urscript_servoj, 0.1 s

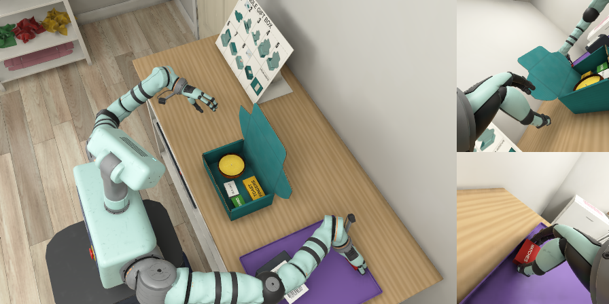R joints 81 45 -67 52 72 -97 146, 714 -355 859, 29 4 -96, 15 -99 0, 48, tips 13 10 105, 18 71 105, 4 71 105. L joints 11 55 27 113 130 -73 -19, 465 328 1013, 41 -50 -77, -49 59 -64, 60, tips 12 -3 104, 18 -76 105, 3 -76 105. Torso joints 192. Base. Camera 142 -561 2202, 23 49 -84, 91 -41 1
servoj([1.4093, 0.7798, -1.1608, 0.9125, 1.2569, -1.6879, 2.5481]) # right
rq_move(103) # right
set_thumb([0.013, 0.010, 0.105]) # right
set_index([0.018, 0.071, 0.105]) # right
set_middle([0.004, 0.071, 0.105]) # right
servoj([0.1892, 0.9547, 0.4777, 1.9796, 2.2617, -1.2711, -0.3240]) # left
rq_move(66) # left
set_thumb([0.012, -0.003, 0.104]) # left
set_index([0.018, -0.076, 0.105]) # left
set_middle([0.003, -0.076, 0.105]) # left
set_torso([0.192])
set_base([0.000, 0.000, 0.0000])

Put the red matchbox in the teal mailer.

rq_move(150) # right
set_thumb([0.013, 0.023, 0.103]) # right
set_index([0.018, 0.061, 0.105]) # right
set_middle([0.004, 0.066, 0.104]) # right
rq_move(65) # left
set_thumb([0.013, -0.003, 0.104]) # left
set_base([0.000, 0.000, 0.0001])
